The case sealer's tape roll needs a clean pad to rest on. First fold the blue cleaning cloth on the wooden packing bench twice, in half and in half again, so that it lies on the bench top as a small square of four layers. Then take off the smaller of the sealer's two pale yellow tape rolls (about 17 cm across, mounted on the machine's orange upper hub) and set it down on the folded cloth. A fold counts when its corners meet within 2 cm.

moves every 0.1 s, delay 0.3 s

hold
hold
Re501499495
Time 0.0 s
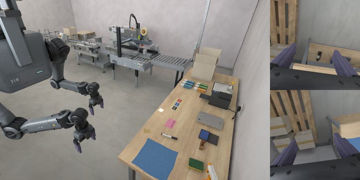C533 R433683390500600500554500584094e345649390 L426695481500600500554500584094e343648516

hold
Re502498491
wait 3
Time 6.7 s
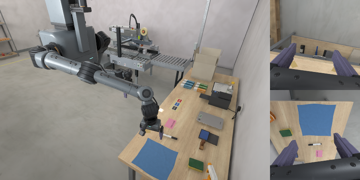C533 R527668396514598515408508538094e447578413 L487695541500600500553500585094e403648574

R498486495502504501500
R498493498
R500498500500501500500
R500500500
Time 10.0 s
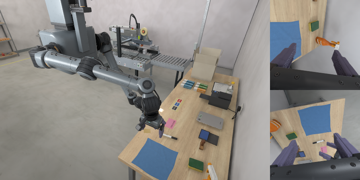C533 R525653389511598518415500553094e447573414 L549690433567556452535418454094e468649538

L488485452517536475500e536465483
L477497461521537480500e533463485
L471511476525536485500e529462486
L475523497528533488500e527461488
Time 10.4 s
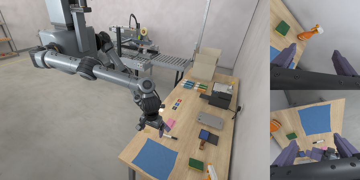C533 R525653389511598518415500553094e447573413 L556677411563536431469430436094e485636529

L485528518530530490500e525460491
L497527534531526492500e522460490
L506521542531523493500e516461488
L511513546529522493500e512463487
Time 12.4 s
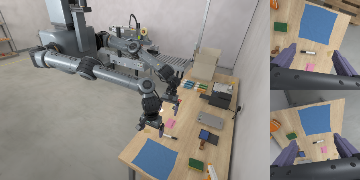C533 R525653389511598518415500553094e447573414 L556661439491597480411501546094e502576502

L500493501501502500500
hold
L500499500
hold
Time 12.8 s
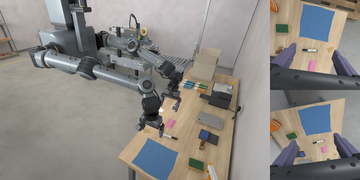C533 R525653389511598518415500553094e447573414 L557654440489598482414500552094e501574501

hold
hold
R500501500 L500501500
R500503500e500505501 L500504500e501504501
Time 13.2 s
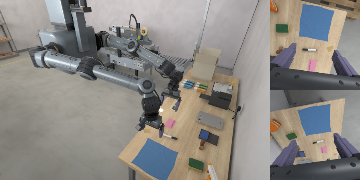C533 R525653389511598518415500553094e447573414 L557653440489598483415500553094e501573500

R500507500 L500507500e501507500
R500511500e500511501 L500511500e500511500
R500514500e500514500 L501513500e500514500
R499519501e500518500 L500518500e500519500
R500521500e500521500 L500521500e500521500
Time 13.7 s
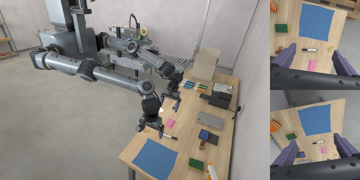C533 R525655389511598518415500553094e448575414 L557655440489598483415500553094e501575500

R500523499e500523500 L500524500e500523500
R500527500e500525501 L500527500e500525500
R500525501e500524501 L500525500e500524500
R500523500e500522500 L499523500e500522500
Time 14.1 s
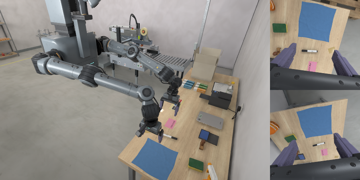C533 R525664389511598518415500553094e448583414 L557664440489598483415500553094e501583500

R501521500e500520500 L500521500e500521500
R500519500e500519500 L500519500e500520500
R500519500e500520500 L500519500e500520500
R500520500e500521500 L500520499e500521500
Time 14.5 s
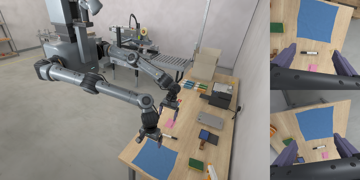C533 R525675389511598518415500553094e448594414 L557675440489598483415500553094e501593500

R500521500e500521500 L500522500e500521501
R500522500e500521500 L500522500e500521501
R500521500e500521500 L500520500e500521500
R500521500e500521500 L500521500e500522500
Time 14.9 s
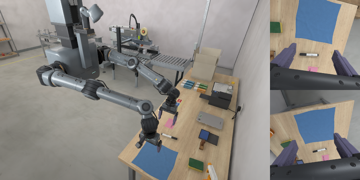C533 R525684389511598518415500553094e448603414 L557684440489598483415500553094e501603500

R500521500e500522500 L500522500e500522500
R500523500e500522500 L500523500e500522500
R500521500e500521500 L500521500e500521500
R500521500e500521500 L500521500e500521500
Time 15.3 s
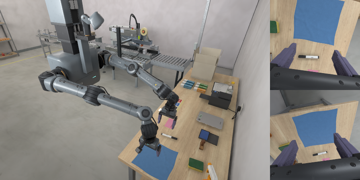C533 R525694389511598518415500553094e448612414 L557694440489598483415500553094e501612500

R500520500e500520500 L500520500e500520500
R500519500e500519500 L500518500e500519500
R500519500e500520500 L500519500e500520500
R500521500e500521500 L500521500e500521500
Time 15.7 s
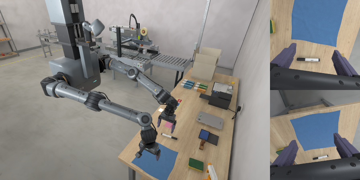C533 R525702389511598518415500553094e448622414 L557702440489598483415500553094e501622500

R500521500e500520500 L500521500e500521501
R500522500e500521500 L500521500e500521500
R500520500e500521500 L500521500e500521500
R500520500e500521500 L500521500e500521500
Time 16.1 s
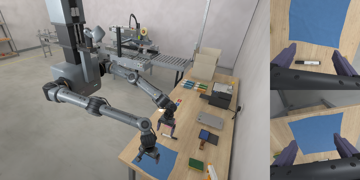C533 R525712389511598518415500553094e448631414 L557712440489598483415500553094e501631500

R500521500e500521500 L500521500e500521500
R500520500e500520500 L500520500e500520500
R500519500e500520500 L500519500e500520500
R500520500e500521500 L500520500e500521500
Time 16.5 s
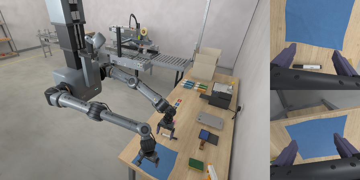C533 R525720389511598518415500553094e448640414 L557720440489598483415500553094e501640500

R500520500e500520500 L500519500e501520501
R500517500e500518500 L500516500e501518501
R500512499e500514500 L500512500e500514500
R500508499e500509500 L500509500e500510500
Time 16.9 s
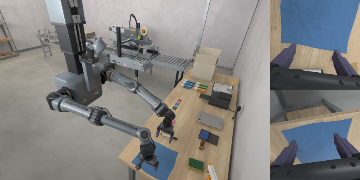C533 R525731389511598518415500553094e448650414 L557731440489598483415500553094e501649500

R500505500e500505500 L501506500
Re500502500
L500501500
hold
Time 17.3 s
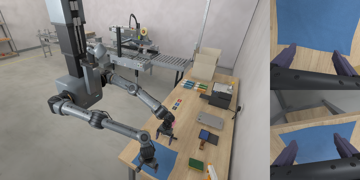C533 R525735389511598518415500553094e448656414 L557735440489598483415500553094e501656500

hold
R500502500500500500460 L499502500500500500460
R501504501500500500460 L499504500500500500460
R501507502500500500460 L499506500500500500460
R500509502500500500460 L498508500
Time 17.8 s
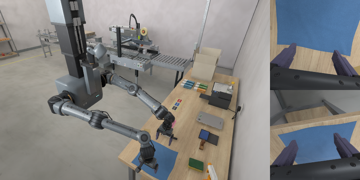C533 R525736389511598518415500553094e448656414 L557736440489598483415500553094e501656500

R500509502500500500460 L497509500499500500460
R501509503500500500471 L497509500499500500460
R501509503 L498509500500500500470
R501509502 L497509499
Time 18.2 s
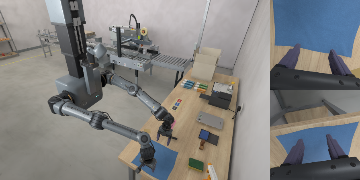C533 R525739390511598518415500553051e448658414 L556739440489598482415500553067e501657500

R500509502 L497509499
R501510503 L498509499
R501511503 L499511499
R501511502 L498512498
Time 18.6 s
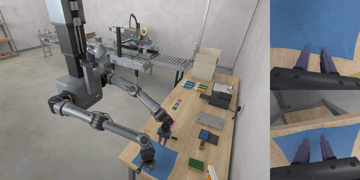C533 R526743391511598518415500553030e448661415 L555743439489598482415500553030e501659501

R501510501 L498510498
R501508501 L499507499
R501504501 L500504499
hold
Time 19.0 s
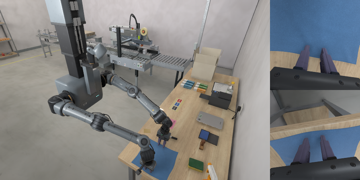C533 R526747392511598518415500553030e448664416 L554747439489598482415500553030e501662500

L500500500
hold
hold
R500501500 L500501500
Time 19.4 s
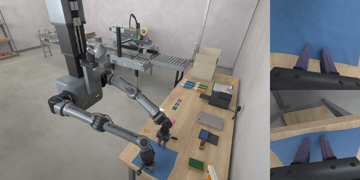C533 R526749392511598518415500553030e448665417 L554749439489598482415500553030e500663500

R500502500 L500502500
L500502500
R500502501500500500494 L499502500500500500494
R500503500 L499503499
R499503500500500500490 L499503499500500500490
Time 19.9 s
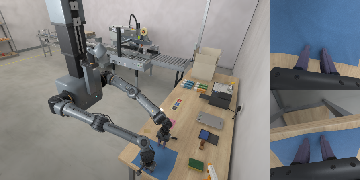C533 R526749392511598518415500553030e448666417 L554749439489598482415500553030e500663500

R499503501500500500490 L498503500500500501490
R499503501500500500490 L498503501500500501492
R499503501500500500490 L498503500
R498503501500500500490 L498503500500500500494
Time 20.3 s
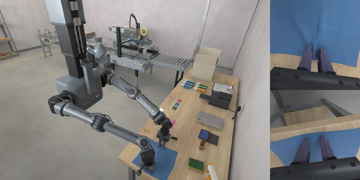C533 R527749392511598518415500553029e448666417 L554749438489598482415500553019e500664500

R499503501500500500492 L498504500500500500494
R499503501500500500495 L498504501
L498504501500500501495
R498503500
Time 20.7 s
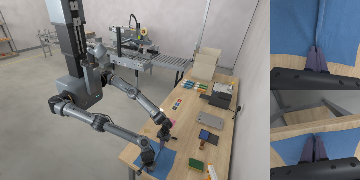C533 R527749392511598517415500553006e448666417 L554749438489598482415500552003e500664499

L497504501
hold
hold
R498498500 L497499501
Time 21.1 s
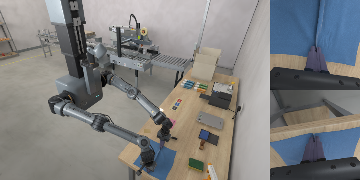C533 R527749392511598517415500553002e448666417 L554749438489598482415500552002e499664499

R498492500 L497493501
R499481501 L499482500500500499500
R500472501 L500472500
R498466501499500499500 L499465501499500499500
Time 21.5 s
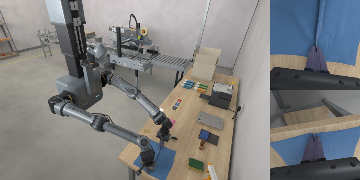C533 R526748392511598517415500553002e448665417 L553748438489598482415500552002e500664500

R494464503499500498500 L495463503499501498500
R493461504499500497500 L494461504499501497500
R492460505498500497500 L493460504498501497500
R490466506497500497500 L491466506497500496500
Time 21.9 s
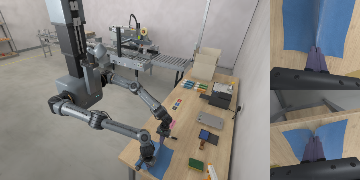C533 R525736393513598516415502553002e447656413 L553736439491598481415502552002e503654504

R487476509497500495500 L488476509497500495500
R482491512496500494500 L483491511496501494500
R479504513495500492500 L479504512495501493500
R478513516495500491500 L477513515494500492500e515507543
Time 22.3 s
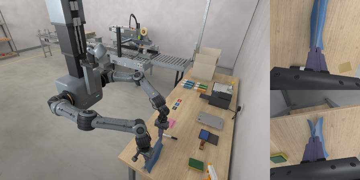C533 R522720395518598512415509553002e437642399 L549720441497597478416509553002e510639517

R477518516495500491500 L477517515493500491500
R477521516495500491500 L478521515494500491500
R478522515494500491500 L478522514494500491500
R479522514494499491500 L478522513494500491500
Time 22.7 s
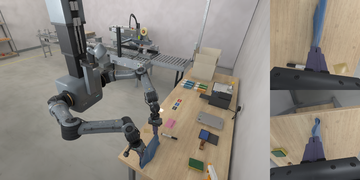C533 R512722401531595505418524552002e422642383 L540722447509595470418524552002e516637535

R479522514495499491500e481510489 L479522514494500491500
R478522514495500492500 L479521514494500492500
R479520514495500492500 L479521514495500492500
R480519514496500493500 L480520514495500493500
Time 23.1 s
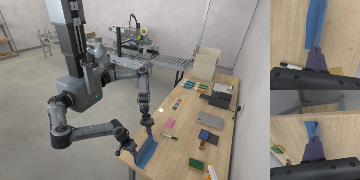C533 R503731407544590497422540549002e411648375 L530731453522590462423540549002e519642548

R480517513496500494516 L480518513496500494517
R482514512497500495500 L482514512497500495500
R484511510498500497536 L484510510498500496536
R487504508 L487504509499500498500
